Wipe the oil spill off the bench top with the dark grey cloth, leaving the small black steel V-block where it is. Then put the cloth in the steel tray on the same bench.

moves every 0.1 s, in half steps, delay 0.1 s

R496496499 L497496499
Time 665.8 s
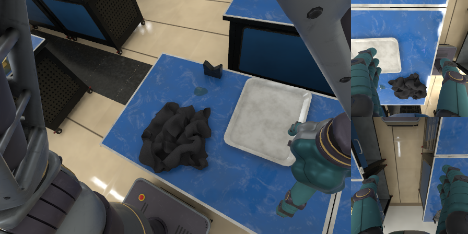C561 R551630153498600500550501587202t500381732i537616735m500616735r463616735e450494156 L553652275498600500451499413202t500620732i537383734m500383734r463383734e480480278

L489496506
R497496499 L475496514
L456496527
L440496536
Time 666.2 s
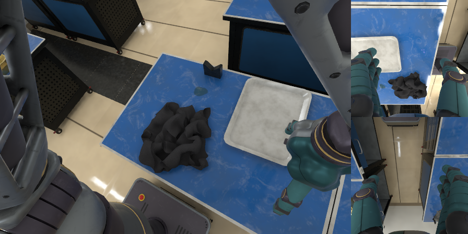C561 R551630153498600500550501587202t500381732i537616735m500616735r463616735e450494156 L550653277498600500450499413202t500620732i537383734m500383734r463383734e479480279

L427498547
L419502549
L413506551
L414506553
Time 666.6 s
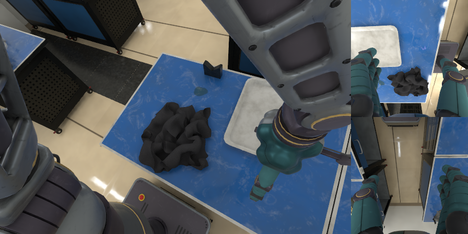C561 R551630153498600500550501587202t500381732i537616735m500616735r463616735e451494156 L533654288499600500450499413202t500620732i537383734m500383734r463383734e468475285

L414508553
L416508552
L415510550
L417514548
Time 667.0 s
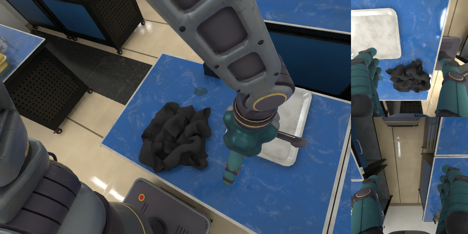C561 R551630153498600500550501587202t500381732i537616735m500616735r463616735e451494156 L518656298500600499450499413202t500620732i537383734m500383734r463383734e461473289

L415516550
L417516550
L417516550
L417518548
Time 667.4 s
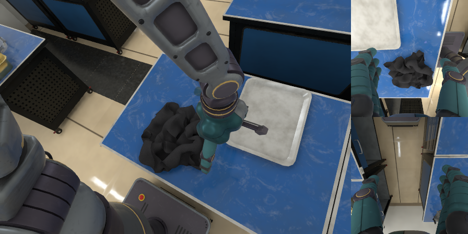C561 R551630153498600500550501587202t500381732i537616735m500616735r463616735e451494156 L499661309499600499450499413202t500620732i537383734m500383734r463383734e454472294

L419518547
L422518546
L429520546
L431522541
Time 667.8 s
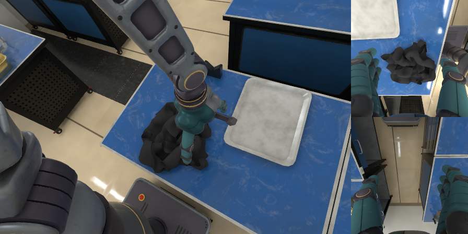C561 R551630153498600500550501587202t500381732i537616735m500616735r463616735e451494156 L484665319499600499450499413202t500620732i537383734m500383734r463383734e452473298

L434522538
L440524536
L442526535
L445526532e521524531
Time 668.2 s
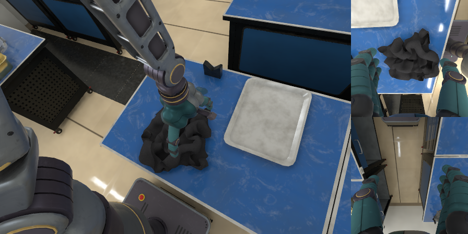C561 R551630153498600500550501587202t500381732i537616735m500616735r463616735e451494156 L473670326499600499450499413202t500620732i537383734m500383734r463383734e452475302

L452526528e519524532
L457526524e515526535
L459528524e508526539
L461526521e501526542
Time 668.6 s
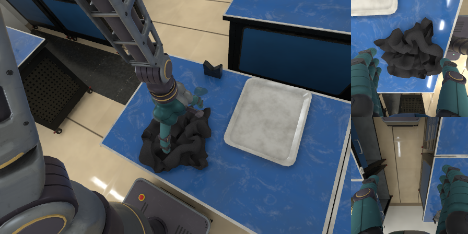C561 R551630153498600500550501587202t500381732i537616735m500616735r463616735e451494156 L463677332498600499450499413202t500620732i537383734m500383734r463383734e454480312

L462526519e493526544
L462526519e488526548
L464524518e484526547
L466522517e479524547
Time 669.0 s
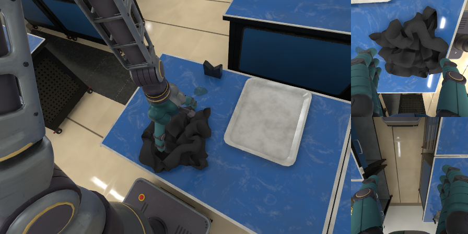C561 R551630153498600500550501587202t500381732i537616735m500616735r463616735e451494156 L456682336498600500450499413202t500620732i537383734m500383734r463383734e452484319

L471518514e479520538
Le486514523
hold
L497496499
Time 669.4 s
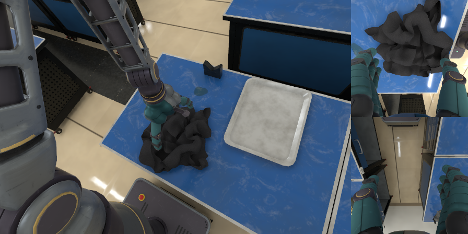C561 R551630153498600500550501587202t500381732i537616735m500616735r463616735e451494156 L452686338498600500450499413202t500620732i537383734m500383734r463383734e448488326

hold
L496500499
L496506499
L496512499
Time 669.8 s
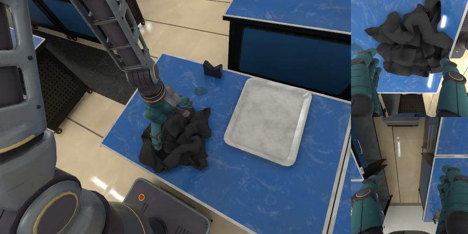C561 R551630153498600500550501587202t500381732i537616735m500616735r463616735e451494156 L452686338498600500451499413202t500620732i537383734m500383734r463383734e447488326

L496520499
L496528499
L498534501
L498538501
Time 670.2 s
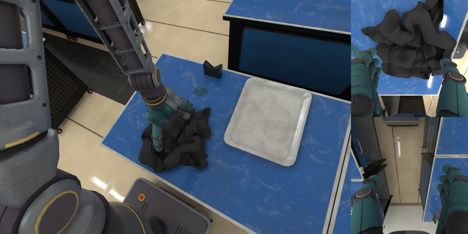C561 R551630153498600500550501587202t500381732i537616735m500616735r463616735e451494156 L452692338498600500451499413202t500620732i537383734m500383734r463383734e448492331

L497538499
L496538499
L497538499
L499538498
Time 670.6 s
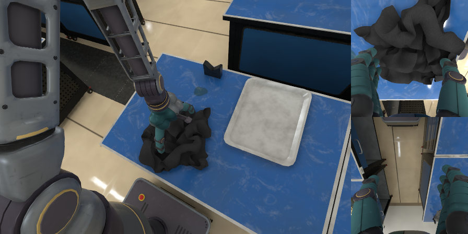C561 R551630153498600500550501587202t500381732i537616735m500616735r463616735e451494156 L452701338498600499451498413202t500620732i537383734m500383734r463383734e448501339

L497538499
L496536499
L496534499
L497530499
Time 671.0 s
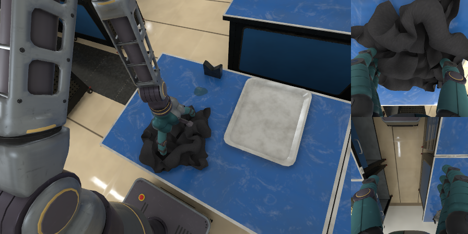C561 R551630153498600500550501587202t500381732i537616735m500616735r463616735e451494156 L452710338498600500451499413202t500620732i537383734m500383734r463383734e449512348

L497522499
L497514499
hold
hold
